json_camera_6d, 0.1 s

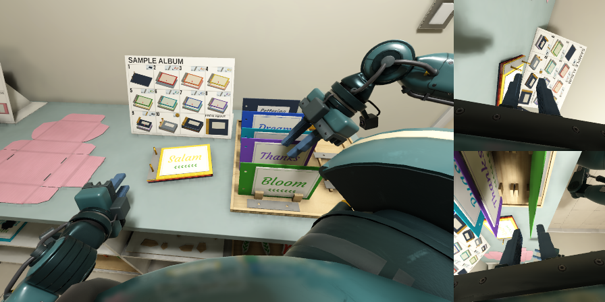R 145 -9 415, -52 62 59, 18 75 -64, 25. L -263 82 457, -12 -40 91, -4 -91 -41, 26. Base. Head -36 44. Camera 486, 0 -72 -69
{"right": {"position": [0.145, -0.009, 0.415], "rotation": [0.837, 0.224, 0.499, 0.179, 0.750, -0.636], "gripper": 0.025}, "left": {"position": [-0.263, 0.082, 0.457], "rotation": [-0.992, 0.086, -0.094, -0.040, -0.910, -0.412], "gripper": 0.026}, "base": [0.000, 0.000, 0.000], "head": [-0.627, 0.768]}

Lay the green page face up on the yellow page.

{"right": {"position": [0.186, -0.001, 0.407], "rotation": [0.833, 0.358, 0.422, 0.027, 0.736, -0.677], "gripper": 0.024}, "left": {"position": [-0.263, 0.082, 0.457], "rotation": [-0.992, 0.087, -0.095, -0.040, -0.911, -0.411], "gripper": 0.026}, "base": [0.000, 0.000, 0.000], "head": [-0.626, 0.768]}
